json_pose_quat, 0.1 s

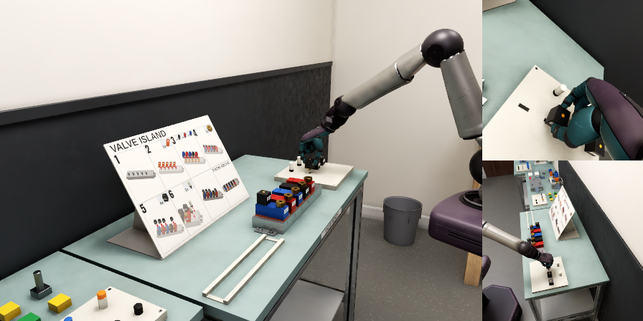R 601 139 66, 0 0 -100, 92 39 0, 12, tips 15 28 124, 15 68 125, 6 44 65, -10 40 58, -21 40 53. Base. Camera -296 1109 472, 77 -56 -29, -60 -80 -3
{"arm": {"position": [0.601, 0.139, 0.066], "rotation": [0.001, 0.550, 0.835, 0.001], "gripper": 0.012, "thumb": [0.015, 0.028, 0.124], "index": [0.015, 0.068, 0.125], "middle": [0.006, 0.044, 0.065], "ring": [-0.010, 0.040, 0.058], "little": [-0.021, 0.040, 0.053]}, "base": [0.000, 0.000, 0.000]}

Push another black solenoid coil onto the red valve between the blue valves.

{"arm": {"position": [0.590, 0.161, 0.106], "rotation": [0.002, 0.550, 0.835, 0.002], "gripper": 0.000, "thumb": [0.017, 0.044, 0.120], "index": [0.017, 0.051, 0.120], "middle": [0.006, 0.044, 0.064], "little": [-0.021, 0.040, 0.052]}, "base": [0.000, 0.000, 0.001]}
